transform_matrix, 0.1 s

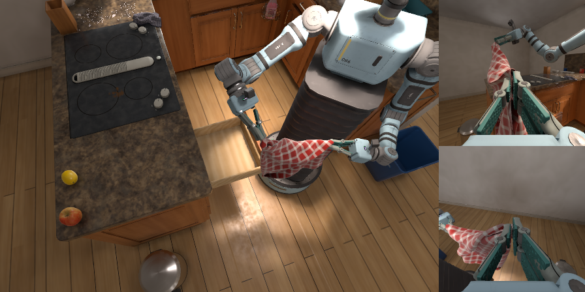R 531 -211 1296, 48 77 -42, 85 -53 0, 3. L 366 40 1146, 33 -93 17, -94 -34 0, 3. Camera 923 -159 1970, -39 -20 -90, -45 89 0
right matrix: 0.223 0.849 0.479 0.531 0.359 -0.528 0.770 -0.211 0.906 0.000 -0.422 1.296; gripper: 0.003
left matrix: -0.061 -0.941 0.334 0.366 0.163 -0.339 -0.926 0.040 0.985 -0.002 0.174 1.146; gripper: 0.003

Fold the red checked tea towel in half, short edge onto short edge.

right matrix: 0.223 0.849 0.480 0.531 0.358 -0.529 0.769 -0.211 0.907 0.000 -0.422 1.297; gripper: 0.006
left matrix: -0.062 -0.940 0.336 0.365 0.164 -0.342 -0.926 0.040 0.985 -0.002 0.175 1.146; gripper: 0.000
